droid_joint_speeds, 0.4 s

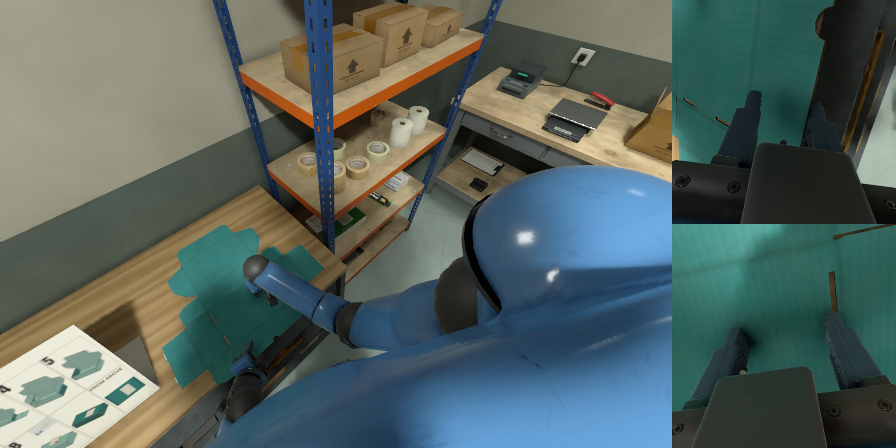R joints -28 15 73 -3 -77 16, 518 6 17, 21 5 -98, 22 -98 0, 70. L joints -33 -33 109 -24 -39 -37, 336 116 16, 65 -12 -75, -76 -17 -63, 40. Torso joints 816. Base. Camera 89 -38 873, 51 -30 -81, -51 -86 0

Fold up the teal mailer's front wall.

[0.00, 0.01, -0.01, 0.00, 0.00, 0.00, 0.25, 0.50, 0.23, 0.34, 0.83, -0.76, -0.94, 0.58, 0.000, 0.000, 0.000, 0.000]
